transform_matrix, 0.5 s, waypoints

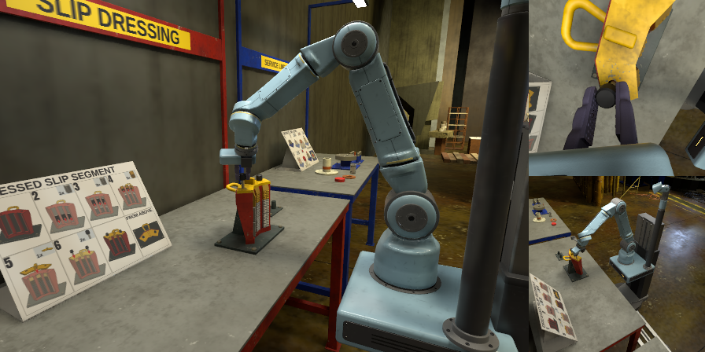R 528 -35 228, 22 -36 -91, -87 -49 -1, 21. Base. Camera 66 818 440, 41 -88 -22, -91 -42 0
matrix: 0.444 -0.870 0.215 0.528 -0.792 -0.493 -0.361 -0.035 0.420 -0.011 -0.907 0.228; gripper: 0.021
base: 0.000 0.000 0.000

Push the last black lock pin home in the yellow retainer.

matrix: 0.442 -0.872 0.210 0.528 -0.792 -0.489 -0.364 -0.035 0.420 -0.006 -0.907 0.196; gripper: 0.001
